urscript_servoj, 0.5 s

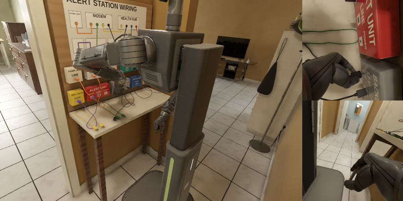R joints 17 51 -93 90 -49 17 85, 153 -135 700, -32 22 -92, 28 95 13, 16, tips 13 19 104, 13 60 105, 6 37 62, -8 34 56, -18 33 50. L joints 77 12 -117 89 39 -48 -130, 536 -68 908, 64 -67 -39, 6 -46 89, 4, tips 13 -28 104, 13 -51 105, 6 -38 53, -9 -35 47, -18 -35 43. Torso joints 830. Base. Camera -368 602 1386, 58 -69 -44, -74 -67 7
servoj([0.3044, 0.8877, -1.6254, 1.5731, -0.8518, 0.3052, 1.4857]) # right
rq_move(204) # right
set_thumb([0.013, 0.019, 0.104]) # right
set_index([0.013, 0.060, 0.105]) # right
set_middle([0.006, 0.037, 0.062]) # right
set_ring([-0.008, 0.034, 0.056]) # right
set_little([-0.018, 0.033, 0.050]) # right
servoj([1.3398, 0.2019, -2.0360, 1.5512, 0.6809, -0.8300, -2.2734]) # left
rq_move(243) # left
set_thumb([0.013, -0.028, 0.104]) # left
set_index([0.013, -0.051, 0.105]) # left
set_middle([0.006, -0.038, 0.053]) # left
set_ring([-0.009, -0.035, 0.047]) # left
set_little([-0.018, -0.035, 0.043]) # left
set_torso([0.830])
set_base([0.000, 0.000, 0.0000])

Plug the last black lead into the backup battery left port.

servoj([0.3046, 0.8869, -1.6241, 1.5712, -0.8505, 0.3078, 1.4852]) # right
rq_move(202) # right
set_index([0.013, 0.060, 0.106]) # right
set_ring([-0.008, 0.034, 0.055]) # right
set_little([-0.018, 0.033, 0.049]) # right
servoj([1.3475, 0.1914, -2.0292, 1.5148, 0.7455, -0.8113, -2.3044]) # left
rq_move(255) # left
set_thumb([0.015, -0.045, 0.098]) # left
set_index([0.016, -0.034, 0.099]) # left
set_middle([0.006, -0.038, 0.052]) # left
set_ring([-0.009, -0.036, 0.047]) # left
set_base([0.000, 0.000, 0.0001])
